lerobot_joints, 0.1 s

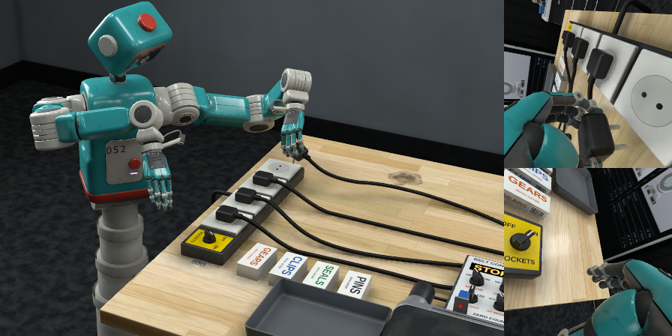R joints 112 14 -85 81 -110 86 -114, 431 6 119, 0 0 -100, 100 0 0, 63, tips 10 -8 81, 14 69 82, 3 70 83, -8 70 80, -19 69 68. L joints -26 66 74 109 98 -95 -48, 248 370 91, 22 22 -95, -71 70 0, 26, tips -4 -13 79, 22 -45 82, 5 -52 83, -6 -56 80, -18 -48 72. Torso joints 311. Camera 1873 -362 912, -84 32 -44, 35 94 3
{"right_j1.pos": 112.3, "right_j2.pos": 14.4, "right_j3.pos": -85.2, "right_j4.pos": 80.6, "right_j5.pos": -109.7, "right_j6.pos": 86.2, "right_j7.pos": -114.1, "right_grip.pos": 100, "right_thumb_x.pos": 9.8, "right_thumb_y.pos": -7.6, "right_thumb_z.pos": 81.3, "right_index_x.pos": 13.9, "right_index_y.pos": 69.4, "right_index_z.pos": 82.1, "right_middle_x.pos": 2.6, "right_middle_y.pos": 69.8, "right_middle_z.pos": 82.7, "right_ring_x.pos": -8.3, "right_ring_y.pos": 70.1, "right_ring_z.pos": 80.3, "right_little_x.pos": -18.6, "right_little_y.pos": 68.6, "right_little_z.pos": 67.6, "left_j1.pos": -25.6, "left_j2.pos": 66.3, "left_j3.pos": 74.0, "left_j4.pos": 109.4, "left_j5.pos": 97.6, "left_j6.pos": -95.1, "left_j7.pos": -48.0, "left_grip.pos": 41, "left_thumb_x.pos": -4.5, "left_thumb_y.pos": -12.6, "left_thumb_z.pos": 79.3, "left_index_x.pos": 21.7, "left_index_y.pos": -45.2, "left_index_z.pos": 81.9, "left_middle_x.pos": 4.6, "left_middle_y.pos": -51.5, "left_middle_z.pos": 82.6, "left_ring_x.pos": -6.5, "left_ring_y.pos": -55.6, "left_ring_z.pos": 80.1, "left_little_x.pos": -18.4, "left_little_y.pos": -47.8, "left_little_z.pos": 71.6, "t1.pos": 310.8}

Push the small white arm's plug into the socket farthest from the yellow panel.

{"right_j1.pos": 112.3, "right_j2.pos": 14.4, "right_j3.pos": -85.1, "right_j4.pos": 80.6, "right_j5.pos": -109.8, "right_j6.pos": 86.2, "right_j7.pos": -114.1, "right_grip.pos": 100, "right_thumb_x.pos": 9.8, "right_thumb_y.pos": -7.6, "right_thumb_z.pos": 81.3, "right_index_x.pos": 13.9, "right_index_y.pos": 69.4, "right_index_z.pos": 82.1, "right_middle_x.pos": 2.6, "right_middle_y.pos": 69.8, "right_middle_z.pos": 82.7, "right_ring_x.pos": -8.3, "right_ring_y.pos": 70.0, "right_ring_z.pos": 80.3, "right_little_x.pos": -18.6, "right_little_y.pos": 68.6, "right_little_z.pos": 67.6, "left_j1.pos": -25.5, "left_j2.pos": 60.7, "left_j3.pos": 77.5, "left_j4.pos": 119.6, "left_j5.pos": 98.8, "left_j6.pos": -98.4, "left_j7.pos": -42.6, "left_grip.pos": 23, "left_thumb_x.pos": 18.3, "left_thumb_y.pos": -56.0, "left_thumb_z.pos": 50.4, "left_index_x.pos": 13.4, "left_index_y.pos": -29.9, "left_index_z.pos": 76.2, "left_middle_x.pos": 2.8, "left_middle_y.pos": -36.3, "left_middle_z.pos": 77.7, "left_ring_x.pos": -8.2, "left_ring_y.pos": -44.3, "left_ring_z.pos": 78.6, "left_little_x.pos": -18.4, "left_little_y.pos": -47.9, "left_little_z.pos": 71.6, "t1.pos": 310.9}
